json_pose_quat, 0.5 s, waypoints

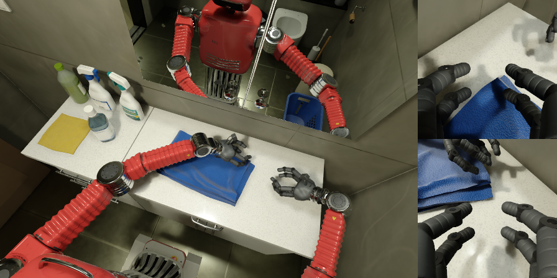R 642 -426 81, 34 78 -53, 91 -41 0, 35, tips 18 -26 147, 18 26 147, -18 26 147, -18 -25 147. L 709 -265 65, 37 -75 -55, -82 -54 19, 42, tips 18 29 147, 18 -29 147, -18 -29 147, -18 29 147. Camera 257 -206 922, 48 11 -87, 32 -95 5
{"right": {"position": [0.642, -0.426, 0.081], "rotation": [0.265, -0.733, -0.476, -0.407], "gripper": 0.035, "thumb": [0.018, -0.026, 0.147], "index": [0.018, 0.026, 0.147], "middle": [-0.018, 0.026, 0.147], "ring": [-0.018, -0.025, 0.147]}, "left": {"position": [0.709, -0.265, 0.065], "rotation": [0.295, 0.797, -0.375, 0.371], "gripper": 0.042, "thumb": [0.018, 0.029, 0.147], "index": [0.018, -0.029, 0.147], "middle": [-0.018, -0.029, 0.147], "ring": [-0.018, 0.029, 0.147]}}

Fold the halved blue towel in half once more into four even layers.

{"right": {"position": [0.642, -0.425, 0.081], "index": [0.018, 0.025, 0.147], "ring": [-0.018, -0.026, 0.147]}, "left": {"position": [0.713, -0.271, 0.043], "rotation": [0.295, 0.797, -0.374, 0.372]}}
